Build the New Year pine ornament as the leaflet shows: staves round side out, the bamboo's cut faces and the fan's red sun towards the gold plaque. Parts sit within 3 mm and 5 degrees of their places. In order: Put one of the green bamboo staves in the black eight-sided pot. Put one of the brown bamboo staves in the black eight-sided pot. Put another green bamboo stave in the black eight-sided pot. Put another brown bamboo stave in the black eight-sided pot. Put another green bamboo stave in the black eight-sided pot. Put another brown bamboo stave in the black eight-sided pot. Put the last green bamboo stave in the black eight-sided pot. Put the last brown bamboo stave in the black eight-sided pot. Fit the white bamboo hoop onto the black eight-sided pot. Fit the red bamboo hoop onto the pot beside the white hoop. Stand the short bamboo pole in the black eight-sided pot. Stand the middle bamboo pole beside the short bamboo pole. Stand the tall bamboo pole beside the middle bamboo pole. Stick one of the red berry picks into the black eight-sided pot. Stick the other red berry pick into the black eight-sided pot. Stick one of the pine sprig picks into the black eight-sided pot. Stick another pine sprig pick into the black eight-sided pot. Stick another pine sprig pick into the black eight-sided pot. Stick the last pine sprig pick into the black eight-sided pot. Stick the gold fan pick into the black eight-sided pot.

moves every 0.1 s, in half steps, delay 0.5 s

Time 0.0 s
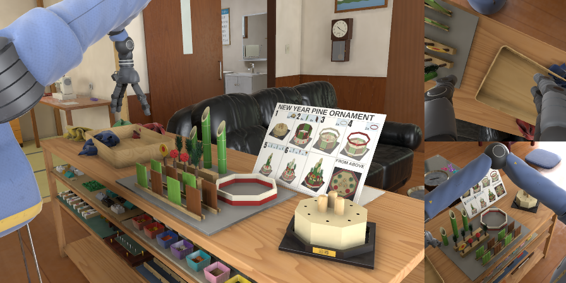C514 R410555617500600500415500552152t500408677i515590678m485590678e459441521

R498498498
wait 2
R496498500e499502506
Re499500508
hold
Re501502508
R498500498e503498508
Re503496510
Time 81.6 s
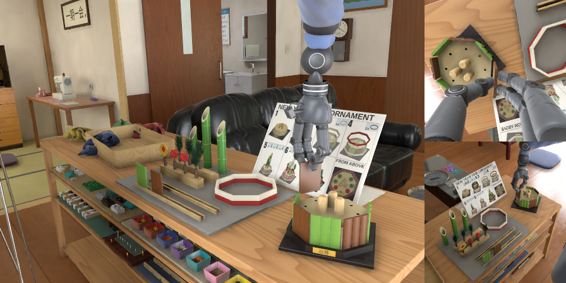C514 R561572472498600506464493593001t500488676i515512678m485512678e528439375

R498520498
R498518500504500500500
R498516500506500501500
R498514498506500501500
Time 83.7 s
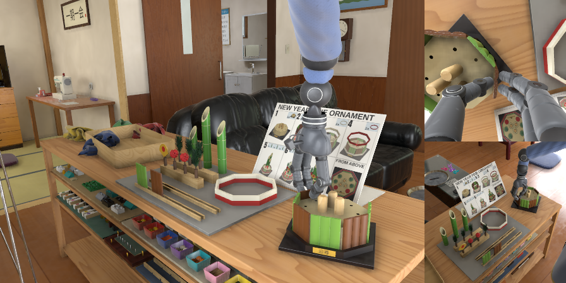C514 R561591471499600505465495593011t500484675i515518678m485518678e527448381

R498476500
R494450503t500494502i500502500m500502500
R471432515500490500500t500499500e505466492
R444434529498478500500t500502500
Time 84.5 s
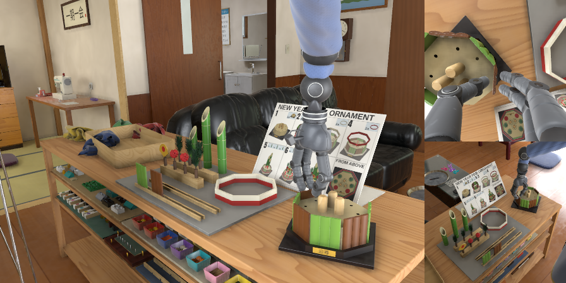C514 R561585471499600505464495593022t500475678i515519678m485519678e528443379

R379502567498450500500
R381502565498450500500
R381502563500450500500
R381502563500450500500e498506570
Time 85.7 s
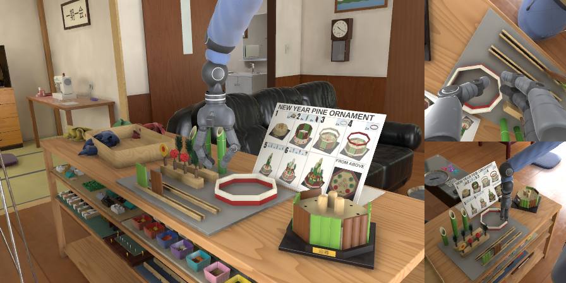C514 R496579506498600502403498523020t500478677i515521678m485521678e528443415

R381502563500450500500e457510602
R385502560500452500500e452510599
R398500555502458498500e453508586
R414500546502464498500e458504572
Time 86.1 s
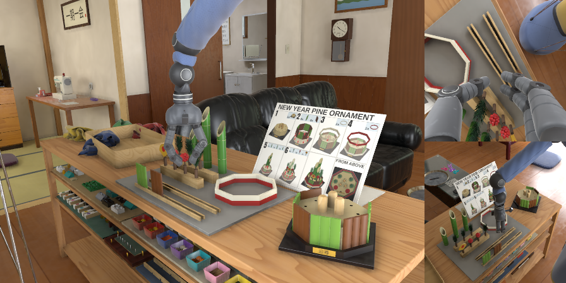C514 R471580519498600500401498487020t500478677i515521678m485521678e522445438

R437500534500474500500e470502549
R458500522500484500500e482502528
R479500510500492500500e495500508
hold
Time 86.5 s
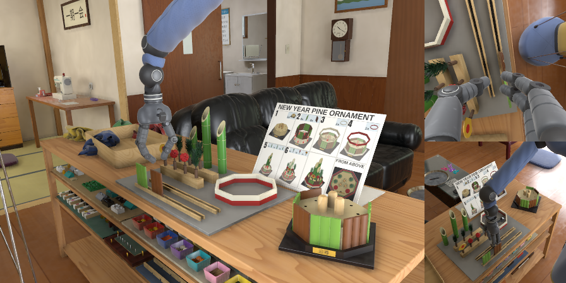C514 R444581534499600500414499449020t500478677i515521678m485521678e509448467

hold
hold
hold
hold
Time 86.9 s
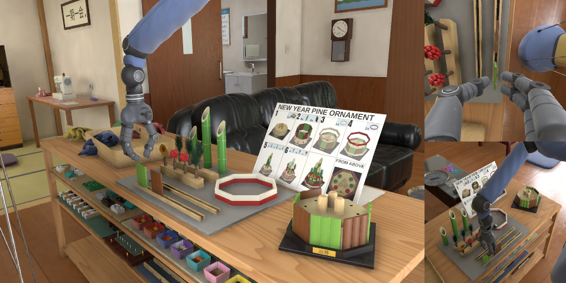C514 R432581540500600500424500435020t500478677i515521678m485521678e503448476

hold
hold
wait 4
R498514502
R498530504
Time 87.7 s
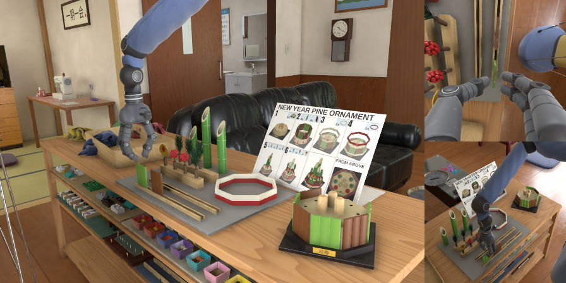C514 R432581540500600500424500435020t500478677i515521678m485521678e503448476

R498540504
R500538502502500500500
R498532500
R498522500
R498510500
hold
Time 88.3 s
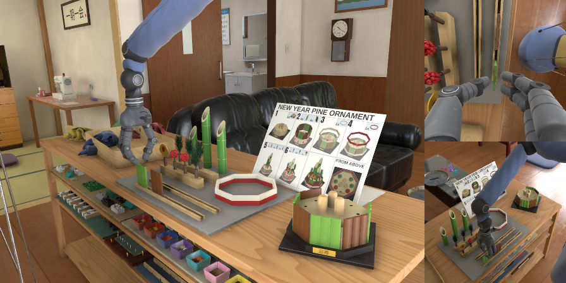C514 R432585541500600499424500435020t500478677i515521678m485521678e503450477

hold
Rt500504500i500495500m500495500
Rt500505500i500494500m500494500
Rt500505500
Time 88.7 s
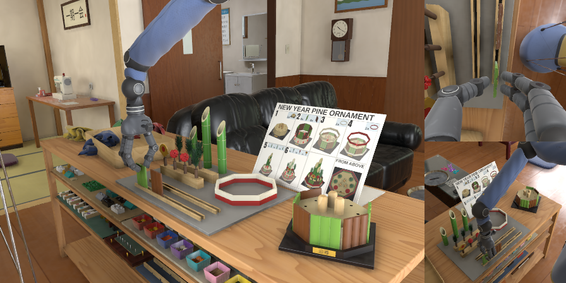C514 R433592541500600500424500435020t500478677i515521678m485521678e502456476

Rt500505500i500494500m500494500
Rt500505500i500494500m500494500
Rt500505500i500494500m500494500
Rt500502500i500494500m500494500
Rt500504498i500497498m500497498
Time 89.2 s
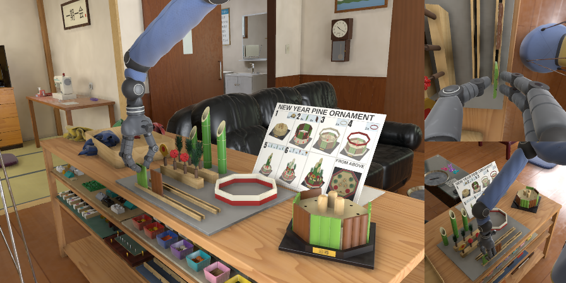C514 R433592541500600500424500435013t500481677i515517678m485517679e502456476

Rt500510495i500493496m500493496
Rt500516492i500490494m500490494
R496500500t500516493i500489495m500488495
hold
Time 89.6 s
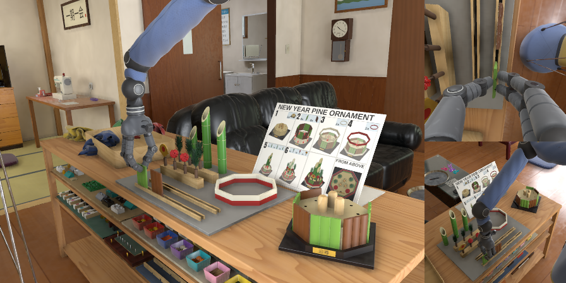C514 R433592541500600500424500435004t500485677i515512679m485512679e502455476

hold
Ri500489495
hold
R498494500
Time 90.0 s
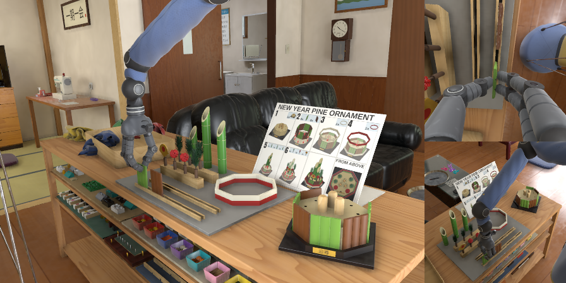C514 R433592541500600500424500435002t500486676i515511678m485511678e502456476

R498476500
R498452500
R498422500e518446494
R500402500e521432492
R515394493498510500500e532430473
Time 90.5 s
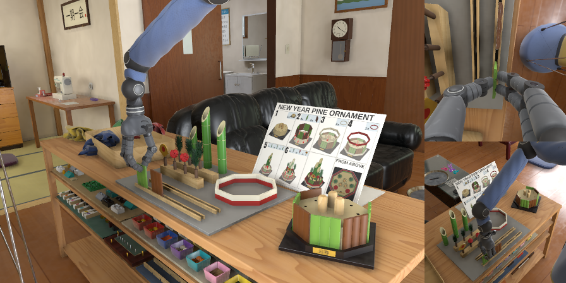C514 R432592541500600500424500435001t500487676i515511678m485511678e502456476

R538400481498522500500e542438450
R573434463498538500500e552456423
R598470451498554500500e561480394
R612492446498562502500e560494380
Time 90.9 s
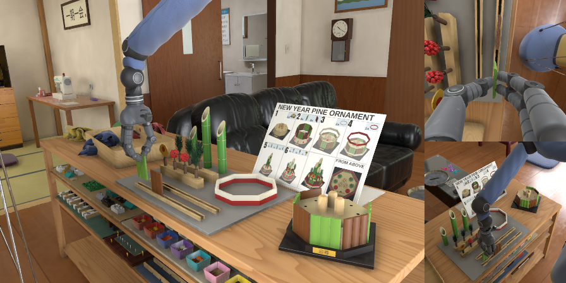C514 R433580541500600501424500435001t500487676i515511678m485511678e504449476

R614496446500562500500e550496385
R612496446500560500500e542498388
R612496446500560500500e538496386
R612496446498562500500
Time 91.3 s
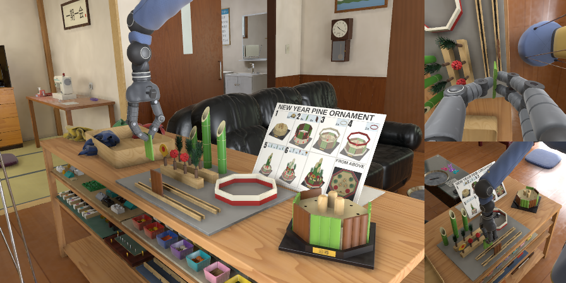C514 R444563535500600500413500451001t500487676i515511678m485511678e511437467

R614496444498562498500
R612496444500562498500
R612496446500560498500
R612496446500560500500e512496409
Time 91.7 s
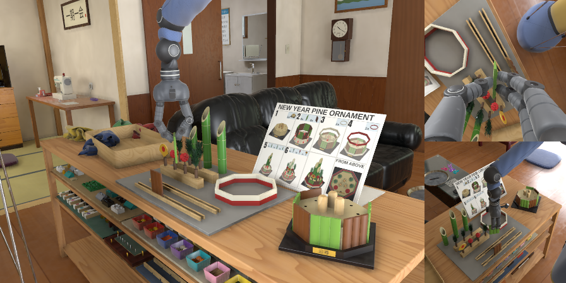C514 R468562524499600501400499494001t500487676i515511678m485511678e522436444

R612496444500562500500e510492409
R612496444500562498500
R612496444500560498500
R612494446500560498500
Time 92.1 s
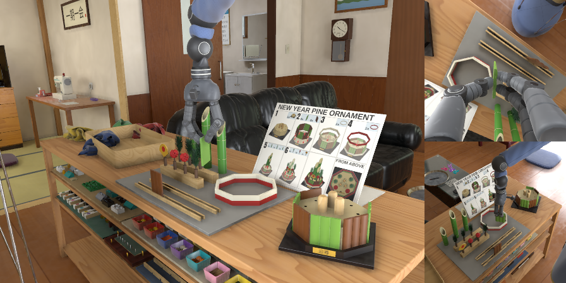C514 R496562511500600500410499544001t500487676i515511678m485511678e528435418

R610494446500560498500e499502438
R612496446500562498500e497500444
R612494446500562498500e498500452
R612496446500560500500e499502462
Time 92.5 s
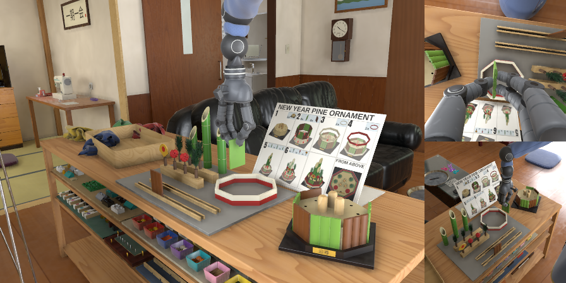C514 R520561500499600500438499579001t500487676i515511678m485511678e530435401

R612494446500560498500
R612492446500560498500
R606496447500558498500
R589506456500550498500
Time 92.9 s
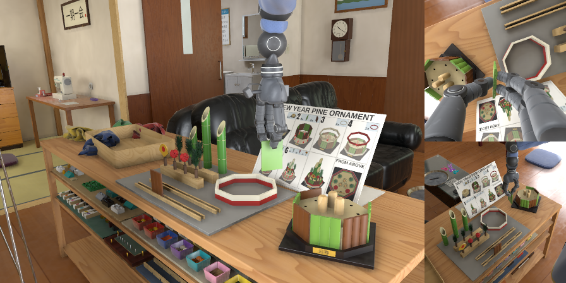C514 R541561490500600500474499596001t500487676i515511678m485511678e530435392

R567518464498540498500e498514504
R538526481500524498500
R515524493
R500516498
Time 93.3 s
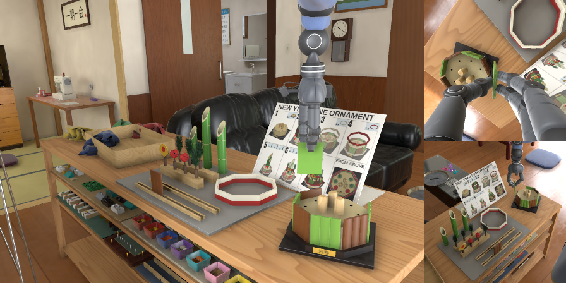C514 R569560477499600501523500597001t500487676i515511678m485511678e529436384

R496504500500500498500
hold
hold
hold
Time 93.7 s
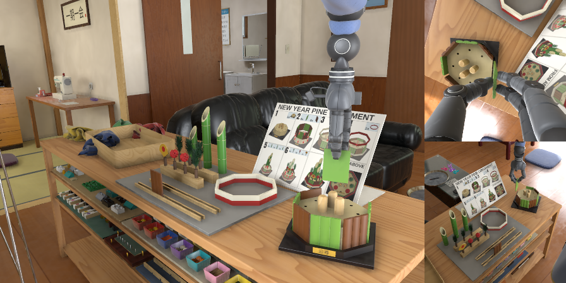C514 R579565472499600501541500591001t500487676i515511678m485511678e529438385

hold
R496496500
hold
R496494500
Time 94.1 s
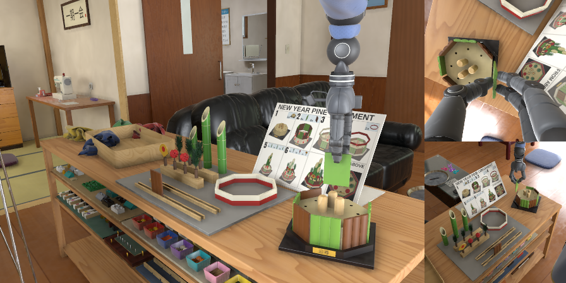C514 R579566472500600501541500591001t500487676i515511678m485511678e529439385

hold
hold
hold
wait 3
R494508497504504498500
